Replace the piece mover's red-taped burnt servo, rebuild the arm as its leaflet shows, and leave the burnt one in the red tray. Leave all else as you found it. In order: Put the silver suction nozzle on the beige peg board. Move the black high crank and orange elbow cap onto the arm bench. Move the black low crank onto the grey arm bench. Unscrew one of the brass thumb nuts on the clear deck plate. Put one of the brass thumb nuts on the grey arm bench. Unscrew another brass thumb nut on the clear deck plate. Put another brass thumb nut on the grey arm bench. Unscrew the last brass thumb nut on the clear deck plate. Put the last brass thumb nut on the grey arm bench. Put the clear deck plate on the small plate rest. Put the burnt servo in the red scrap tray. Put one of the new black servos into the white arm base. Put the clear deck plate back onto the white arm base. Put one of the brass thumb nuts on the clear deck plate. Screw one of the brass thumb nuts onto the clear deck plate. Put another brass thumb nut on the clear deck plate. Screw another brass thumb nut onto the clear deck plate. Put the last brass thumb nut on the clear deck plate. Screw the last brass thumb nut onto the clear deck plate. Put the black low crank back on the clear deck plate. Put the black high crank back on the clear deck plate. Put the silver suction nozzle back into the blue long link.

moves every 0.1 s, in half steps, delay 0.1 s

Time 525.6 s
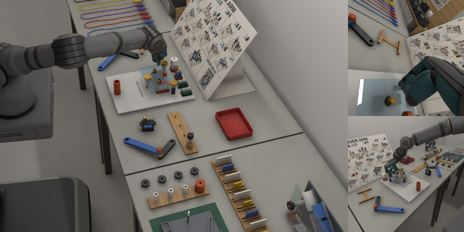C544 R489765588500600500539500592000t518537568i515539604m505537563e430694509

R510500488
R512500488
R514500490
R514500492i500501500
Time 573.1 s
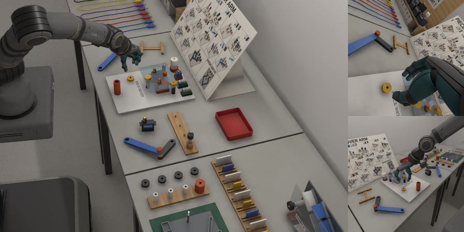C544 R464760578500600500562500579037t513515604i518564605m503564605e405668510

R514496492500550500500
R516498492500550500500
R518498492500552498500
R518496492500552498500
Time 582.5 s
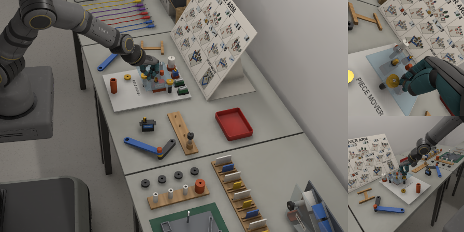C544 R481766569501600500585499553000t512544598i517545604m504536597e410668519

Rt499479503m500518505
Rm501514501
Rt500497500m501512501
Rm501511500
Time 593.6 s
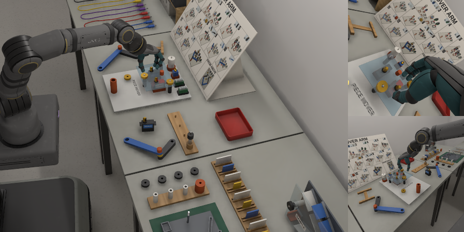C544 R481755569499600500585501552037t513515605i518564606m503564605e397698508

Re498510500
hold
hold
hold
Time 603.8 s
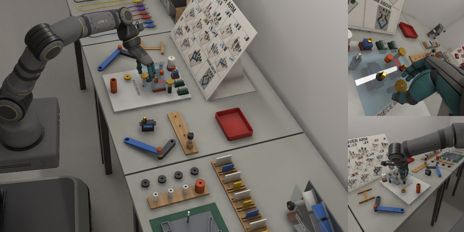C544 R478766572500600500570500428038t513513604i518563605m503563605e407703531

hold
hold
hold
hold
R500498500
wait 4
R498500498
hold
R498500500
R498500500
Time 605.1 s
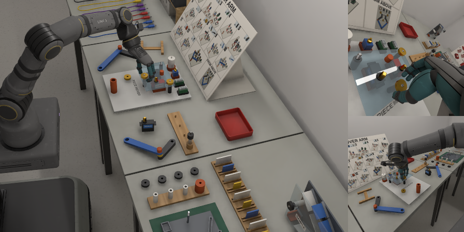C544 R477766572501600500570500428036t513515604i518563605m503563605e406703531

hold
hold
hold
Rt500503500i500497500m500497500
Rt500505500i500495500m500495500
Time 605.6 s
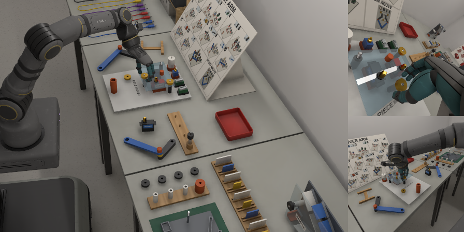C544 R477766572501600500570500428036t513515604i518563605m503563605e406703531

Rt500505500i500495500
Rt500505500i500494500m500495500
Rt500504500i500494500m500495500
Rt500504500i500494500m500495500
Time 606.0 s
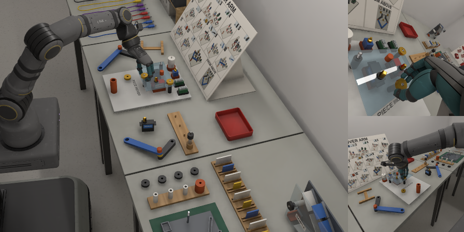C544 R477766572501600500570500428025t513520605i518557606m503558605e406703531

Rt500504500i500494500m500495500
Rt500505500i500499500m500495500
Rt500499500m500495500
Rm500495500
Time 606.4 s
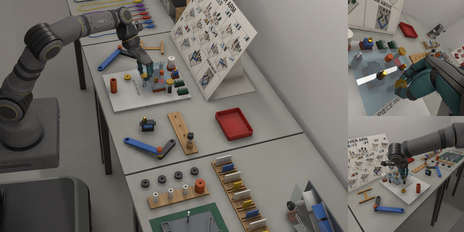C544 R477766572501600500570500428016t513524605i518552606m503552605e406703531

Rm500495500
Rt500505499i500497499m500499499
Rt500510498i500494498m500499499
hold
Ri499494499m501498499
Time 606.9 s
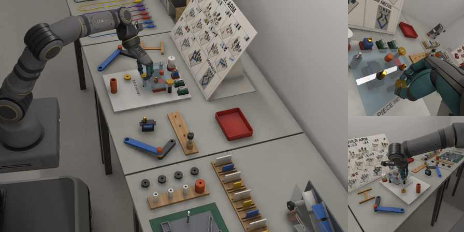C544 R477766572500600500570500428013t513524604i518551605m503549605e406703531

Rt501509498i499495499
hold
Rt501510497i500494498
Rm500497499
hold
hold
Rt501510497
hold
Rt501511497
Ri499494498
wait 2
Rt501516495i499491497m500495498
Rt502517494i499490496
R502500498500492500500t502518494m500494497
R502500498500476500500i499490496
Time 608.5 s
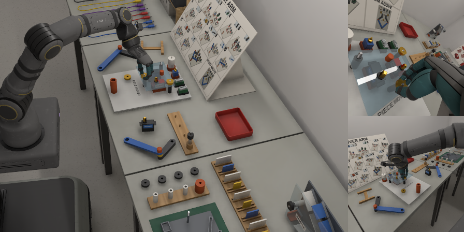C544 R477766572501600500570500428011t513526604i518550605m503549605e406703531

R500500498500460500500
R500500498500450500500m501495498
R500500498500444500500
R500500498500442500500
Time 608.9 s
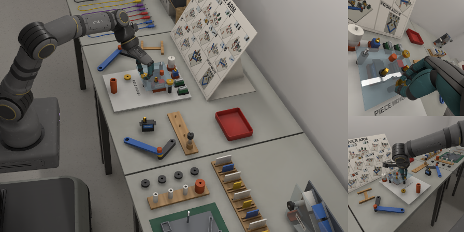C544 R477766572501600500584499446010t515526604i517549605m503548605e401700528

R500500498500440500500
R500500498500440500500
R500500498500442500500
R500500498500442500500i500489496
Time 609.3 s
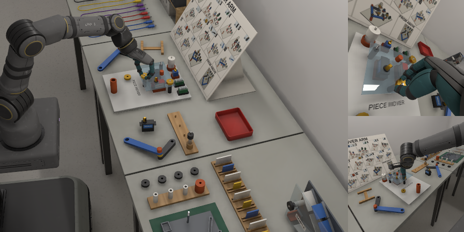C544 R477766572501600500596499470010t516526604i517550605m503548605e395698527

R500500498500442500500
R500498500500442500500
R502498500500452500500e480494490
R502498500502468500500
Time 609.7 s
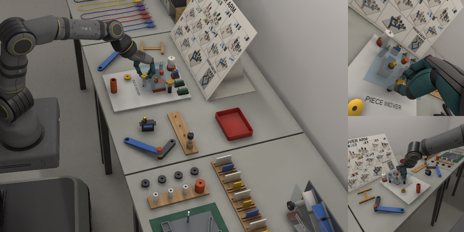C544 R477766572500600500600500500010t517527604i518550605m504548605e389696527

hold
hold
hold
R502498500500498500500
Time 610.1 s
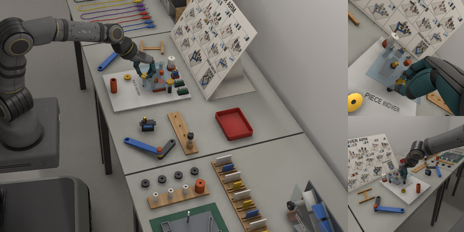C544 R477766572500600500599500510010t517527604i518550605m504548605e388696526

hold
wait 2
R500498500500492500500
R500498500500476500500
R500500500500460500500
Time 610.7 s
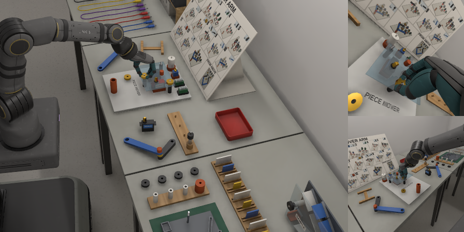C544 R477766572500600500599500514010t517527604i518550605m504548605e388696525

R500500500500448500500e516508454
R500498498500444500500
R500498498500442500500
R500498498500442500500
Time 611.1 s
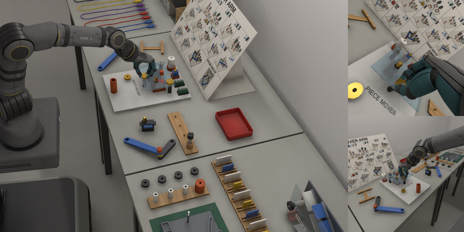C544 R477766572500600500591500540010t517527604i518550605m504548605e391697518

R500498498500442500500
R500498500500442500500
R500500498502442500500
R500500500500442500500
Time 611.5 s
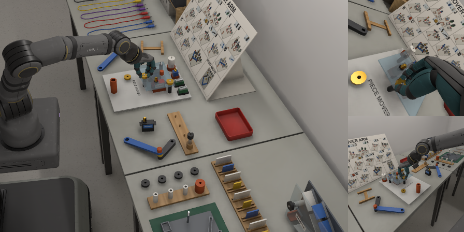C544 R476766572500600500577500563010t517527604i518550605m504548605e396701508

R500500498500442500500
R500500500500452500500
hold
hold
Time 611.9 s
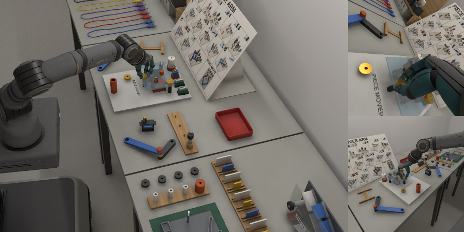C544 R476766572501600500556500583010t516527604i518550605m504548605e405710498

hold
hold
hold
R500500498500496500500
R500498498500482500500
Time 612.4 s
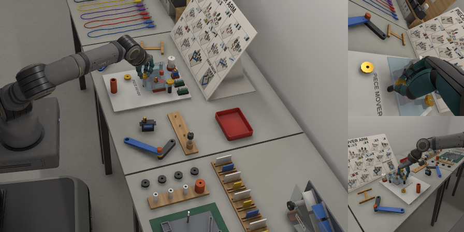C544 R476766572501600500553499585010t516527604i518550605m504548605e406712497

R500498500500466500500
R500498500500454502500
R500498500500446500500
R500498500500444500500
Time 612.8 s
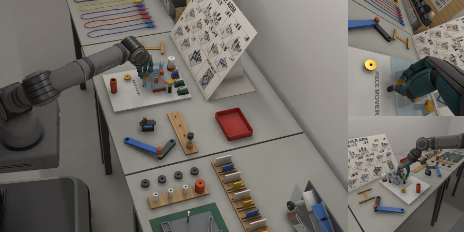C544 R476766572500600500539500592010t516527604i518550605m504549605e410715495

R500498500500442500500e552558498
R500500498500442500500
R500500498500442500500
R500500498500442500500
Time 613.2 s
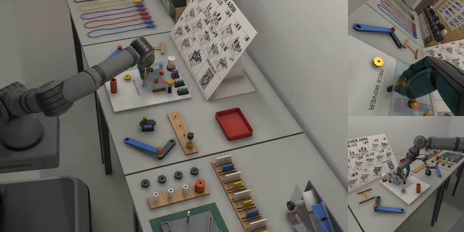C544 R476766572501600500505500600010t516527604i518550605m504549605e419726495

R500500498500442500500t499517494m500493497
R500500498500444500500
R500500498498446500500
R500500500498460500500
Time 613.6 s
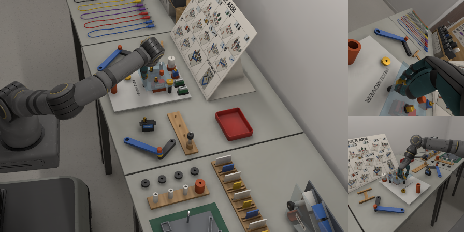C544 R476766572501600500475500597010t516527604i518550605m503548605e425731499

hold
hold
hold
hold
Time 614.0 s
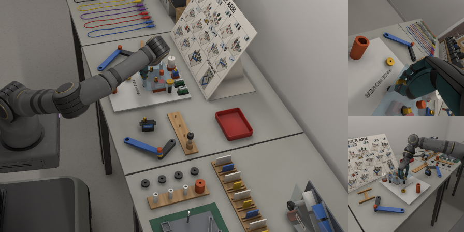C544 R476766572501600500466500594010t516527604i518550605m503548605e427732501

hold
Rt500508498i499494498m501497499
Rt500501500i500499500m500499500
Rt500499500i500501500m500501500
Rt500499500i500502500m500502500
R500500498t500499500i500502500m500502500
Rt499497500i500504500m500505500
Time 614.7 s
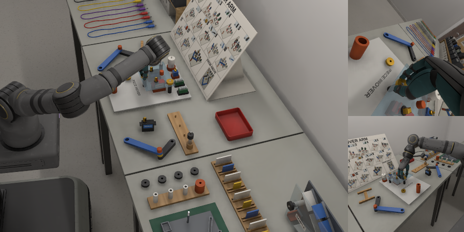C544 R476766572501600500466500594014t517525605i518552605m503550605e427732502

Rt498492500i500509500m500511500
Rt497491500i500510500m501512500
Rt497493500
hold
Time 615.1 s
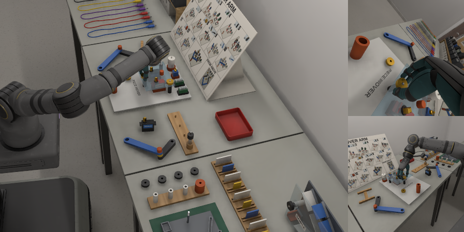C544 R476766572501600500466500594028t515519605i518559605m503559605e427732502

hold
Ri499501500
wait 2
R500494500
R500486500
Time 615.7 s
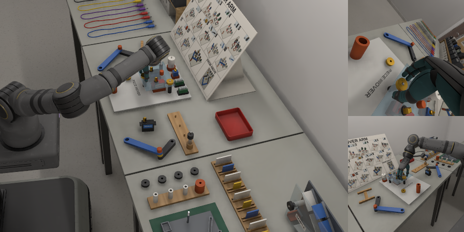C544 R476766572501600500466500594036t513515605i517564605m503563605e427732502

R500480500500510500500
R500478500500524500500
R502482500500548500500
R502488500502572500500e450460456
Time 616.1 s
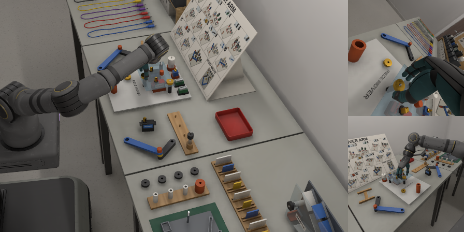C544 R476763572500600500471501596036t513515605i517564605m503563605e426731501

R502494498502592500500
R500498498502604500500
R500498498502608500500
R500500500502608500500
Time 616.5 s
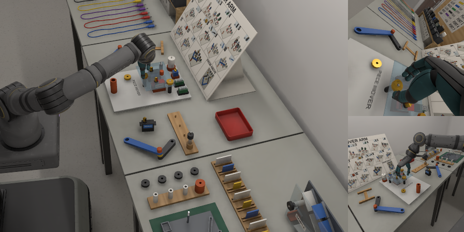C544 R477762572500600499525500597036t513515605i517564605m503563605e414720495

R500502500502608500500e402400544
R502502500502608500500
R502502498502610500500
R502502498502610500500
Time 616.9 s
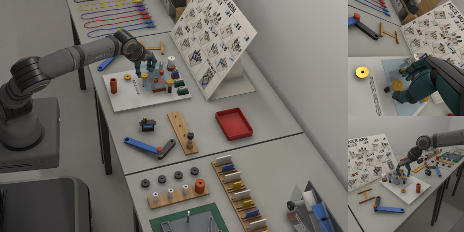C544 R477762572500600500568500573036t513515605i517564605m503563605e403708500

R502502498500610500500
R502500498500610500500
R502496498500608498500
R502492498500610496500
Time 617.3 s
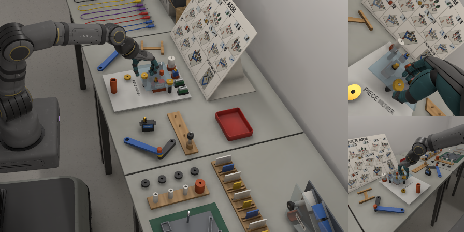C544 R477763572499600500597501524036t513515605i517564605m503563605e389696520

R502492498500610496500
R502496498500610498500
R502498498500610498500
R502500498498610498500e596538522
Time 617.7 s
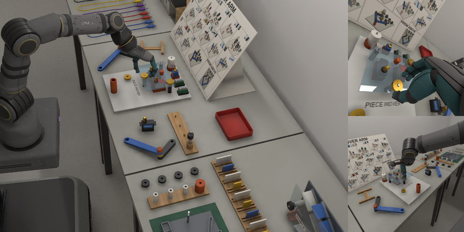C544 R477762572500600501592501461036t513515605i517564605m503563605e395698527

R500502498498602498500
R500502500498586500500
R500506500498562500500
R500512498498538500500
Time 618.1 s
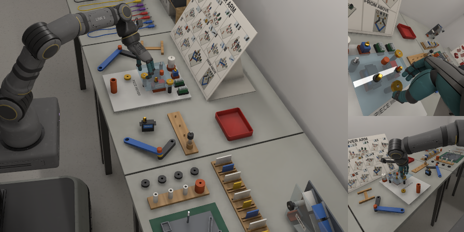C544 R477762572501600501566500425036t513515605i517564605m503563605e405702530

R500520498
R500522498
R500518498
R500512500
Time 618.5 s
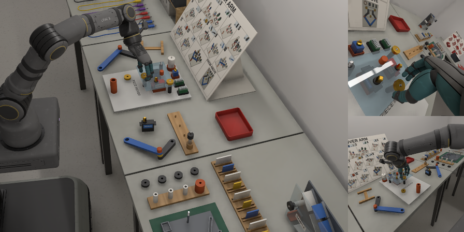C544 R477765572501600500556499417036t513515605i517564605m503563605e409705533

hold
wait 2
Rt499504500i500497500m500497500
Rt499506500i500495500m500495500
Ri500495500m500495500
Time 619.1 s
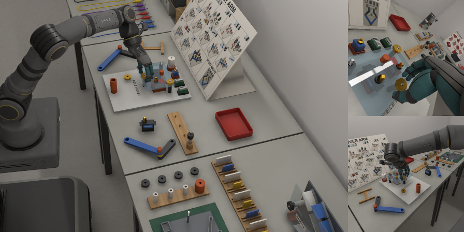C544 R477766572501600500556500417034t513516605i517562605m503562605e410705533

Rt500505500i500495500m500495500
Rt500505500i500495500m500495500
Rt500505500i500495500m500495500
Rt500505500i500495500m500495500
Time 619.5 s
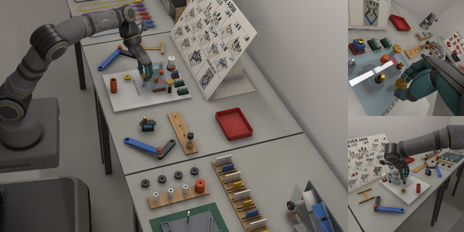C544 R477766572501600500556500417024t512521605i517557605m504557605e410705533

Rt501505500i500494500m500495500
Rt501506500i500494500m500494500
Rt501501500i500493500m500494500
Rt501501499i500499499m500494499
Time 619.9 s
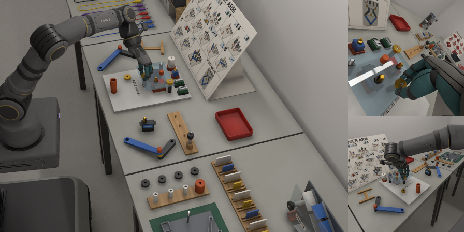C544 R477765572501600500556499417016t512524605i517553606m503551606e409705533

Rm500493499
Rm500496499
Rt501510498i500492498m500499499
Rt502515497i500489498m501498498
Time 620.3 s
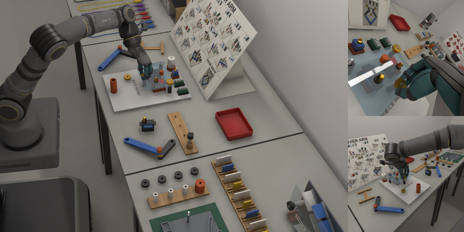C544 R477766572501600500556499417013t512523605i518552605m503546606e409705533

Rt502517496i499487497m501496498
R502500500500496500500t502514496i499489497m501497498
R504500500500482502500t503515495i499488496m500496498
R504500500500464502500t504517495i499487495m500495498
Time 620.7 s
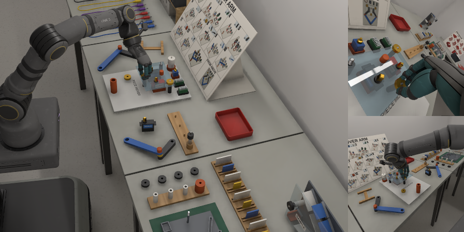C544 R476766572501600500556499417010t510526605i518550606m503546605e409705533

R504500500500448500500t505518494i498486495
R504500500500436500500t505518494
R504500500502430500500e448472470
R504500500500428500500
